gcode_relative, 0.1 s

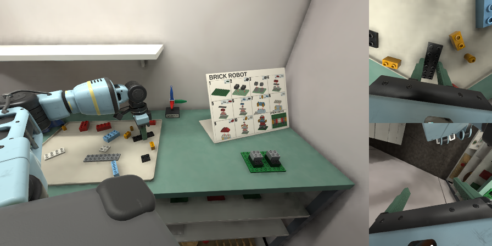R 270 -310 326, 0 0 -100, 0 100 0, 110. L 388 570 18, -2 0 -100, 22 98 0, 31. Base. Head 48 34. Camera 193 66 425, 55 62 -56, 75 -66 0

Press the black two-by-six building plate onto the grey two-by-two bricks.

T2 G91 G1 X0.0 Y0.1 Z10.1 A0.0 B0.0 C0.0 S0.0
